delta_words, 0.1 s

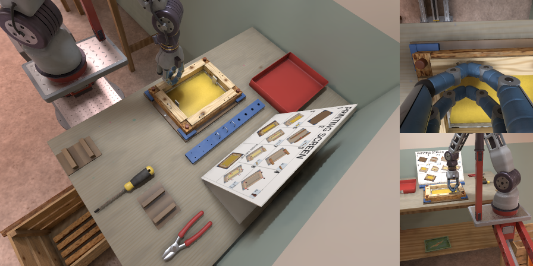R -53 606 519, 0 100 1, 76 0 65, 0, tips 18 -2 145, 18 7 146, -18 3 146, -18 -6 146. Base. Camera 1505, 9 90 43, 100 -10 0

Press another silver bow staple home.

R left 1 down 8 near 1 tipaway 0t500530477i500456463m500457463r500543464 B500500500
